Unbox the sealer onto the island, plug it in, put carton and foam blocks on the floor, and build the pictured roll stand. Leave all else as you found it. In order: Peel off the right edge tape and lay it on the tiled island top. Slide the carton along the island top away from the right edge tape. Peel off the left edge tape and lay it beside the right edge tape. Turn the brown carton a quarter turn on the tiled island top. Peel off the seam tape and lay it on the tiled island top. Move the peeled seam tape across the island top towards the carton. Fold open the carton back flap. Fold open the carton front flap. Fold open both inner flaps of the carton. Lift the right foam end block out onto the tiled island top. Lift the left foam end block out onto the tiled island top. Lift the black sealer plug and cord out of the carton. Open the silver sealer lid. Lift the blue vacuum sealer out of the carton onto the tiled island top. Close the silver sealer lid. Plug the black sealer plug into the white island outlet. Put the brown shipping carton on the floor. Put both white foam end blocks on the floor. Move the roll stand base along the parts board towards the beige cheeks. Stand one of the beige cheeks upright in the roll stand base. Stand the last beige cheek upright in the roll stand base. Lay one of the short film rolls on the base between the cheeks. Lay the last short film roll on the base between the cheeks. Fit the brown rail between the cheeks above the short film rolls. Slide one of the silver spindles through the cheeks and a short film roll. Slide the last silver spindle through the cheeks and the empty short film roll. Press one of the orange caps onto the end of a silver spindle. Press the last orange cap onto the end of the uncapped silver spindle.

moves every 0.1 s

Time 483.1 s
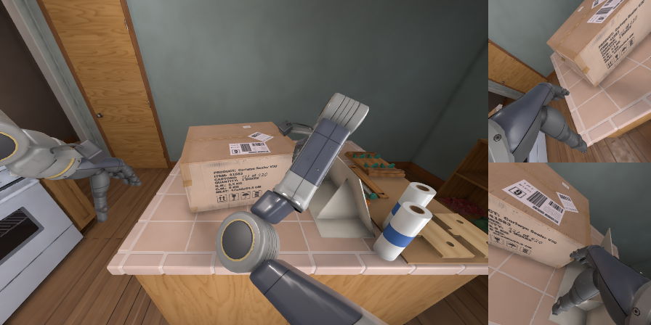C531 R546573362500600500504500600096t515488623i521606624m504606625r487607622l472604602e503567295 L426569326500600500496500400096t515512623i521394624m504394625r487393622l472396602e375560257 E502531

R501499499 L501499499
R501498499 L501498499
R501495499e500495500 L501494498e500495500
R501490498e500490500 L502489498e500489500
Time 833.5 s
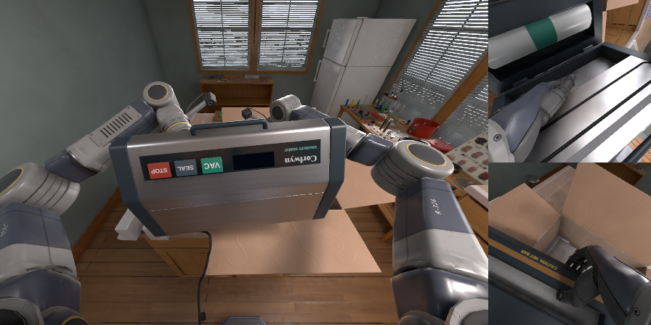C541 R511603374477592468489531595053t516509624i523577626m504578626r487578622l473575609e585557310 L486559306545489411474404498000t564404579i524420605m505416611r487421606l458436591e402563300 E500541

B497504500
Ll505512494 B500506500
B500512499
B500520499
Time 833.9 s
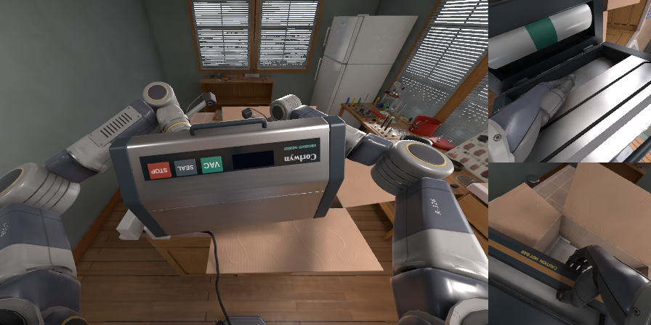C542 R510604373476591467489531594053t516509624i523577626m504578626r487578622l473575609e581557308 L485559306545489411474403499000t564404579i524420605m505416611r487421606l458436591e397563298 E500541

Lr500496502 B499527499
R494481496 B498533499
B498538499
B499543498
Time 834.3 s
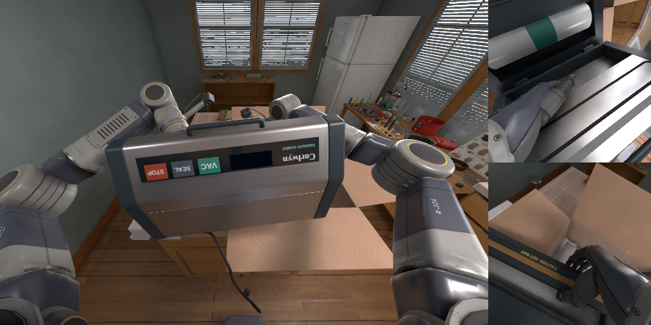C541 R510603372477592467488531594053t516509624i523577626m504578626r487578622l473575609e583557309 L485559305545489411474404498000t564404579i524420605m505416611r487422606l458436591e398563298 E500541

Ll504512493 B499547497
Lr499496502 B499551497
B499555497
Ll504512494 B499558497
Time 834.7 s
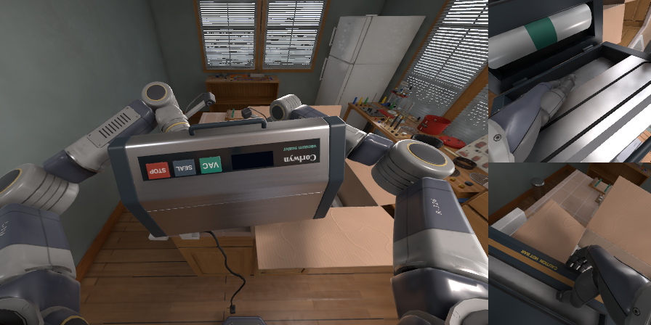C542 R510604373476591467489531594053t516509624i523577626m504578626r487578622l473575609e582557308 L485559305545489411474403499000t564404579i524420605m505416611r487422606l458436590e398563298 E500541

B499560497
B498562497
B498563497
B499563496
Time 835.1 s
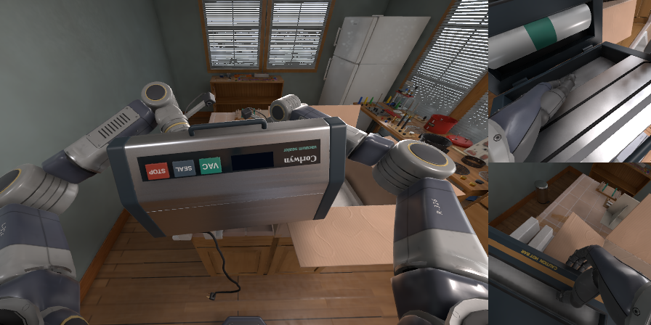C541 R510603372477592467489531594053t516509624i523577626m504578626r487578622l473575609e584557309 L485559305545489411474404498000t564404579i524420605m505416611r487422605l458436590e399563298 E500541

B499562496
B499561497
Lr499496503 B499559497
B499556497
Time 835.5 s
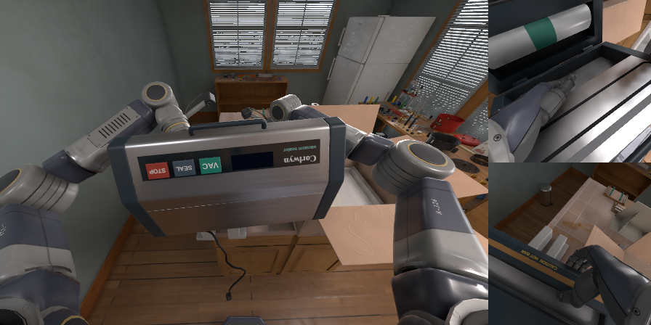C541 R510603373477592467489531594053t516509624i523577626m504578626r487578622l473575609e580557308 L485559305545489411474404499000t564404579i524420605m505416611r487422605l458436590e396563298 E500541

B498553497
B498549498
Ll504512495 B499544498
B499539498
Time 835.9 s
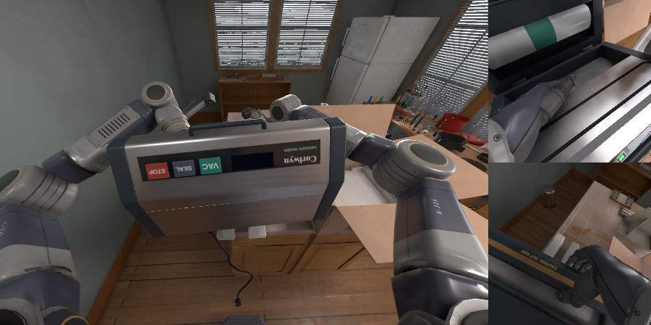C541 R511603372477592467489531594053t516509624i523577626m504578626r487578622l473575609e585557309 L485559305545489411474404498000t564404579i524420605m505416611r487422606l457436590e400563298 E500541

B499533498
B499528498
B500522498
B500515499
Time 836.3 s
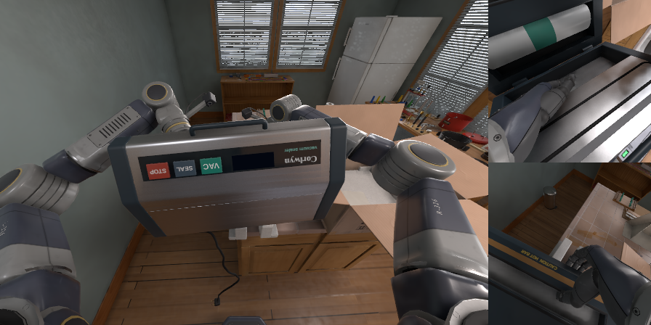C541 R511603373477592467489531594053t516509624i523577626m504578626r487578622l473575609e585557308 L486559305545489411474404499000t564404579i524420605m505416611r486421606l457436590e401563298 E500541

B500508500
B500504499
B501506495
Lr500496503 B502513488
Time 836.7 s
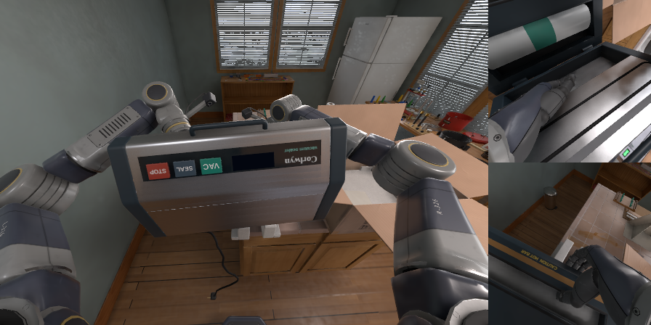C541 R510603373476592467489531594053t516509624i523577626m504578626r487578622l473575609e583557308 L485559305545489411474403499000t564404579i524420605m505416611r486421606l457436590e399563298 E500541

B504523481
B505531475
B506538470
B508544465
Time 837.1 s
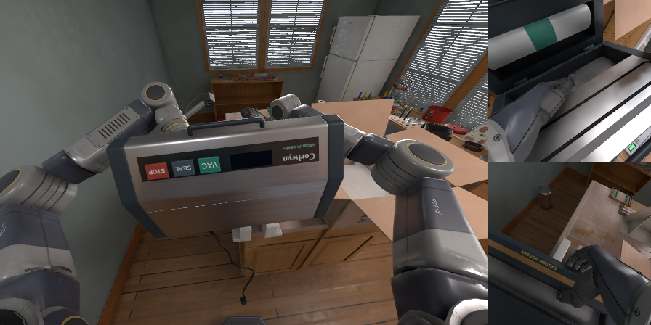C541 R510603373476591467488531594053t516509624i523577626m504578626r487578622l473575609e581557309 L484559305545489411474403498000t564404579i524420605m505416611r487422606l458436590e397563298 E500541

B509550460
B510554456
B511557453
B511558451
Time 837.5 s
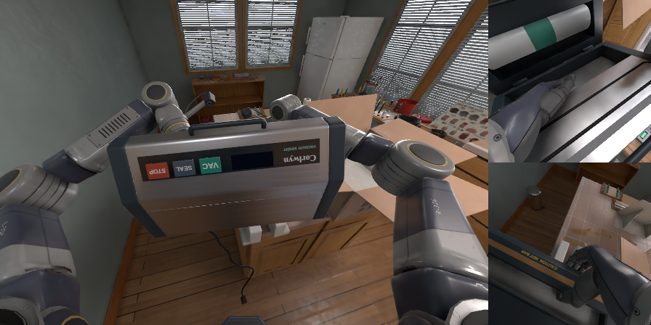C541 R510603373477592467489531594053t516509624i523577626m504578626r487578622l473575609e583557309 L485559305545489411474403498000t564404579i524420605m505416611r487421606l458436590e399563299 E500541

B511560450
B512560450
B512559451
B511557453
